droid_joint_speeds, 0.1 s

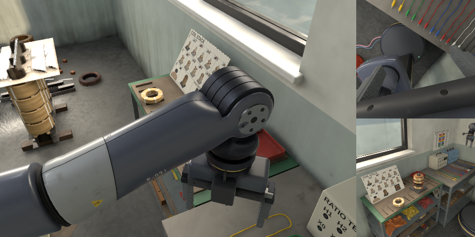R joints 48 7 69 0 104 -48, 291 -262 457, 0 0 -100, 0 -100 0, 110. Torso joints 531. Base. Camera 6 -291 881, 74 26 -62, 31 -95 -4

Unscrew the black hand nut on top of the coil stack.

[0.00, 0.00, 0.00, 0.00, 0.00, 0.00, 0.00, 0.000, 0.080, 0.110, -0.17]
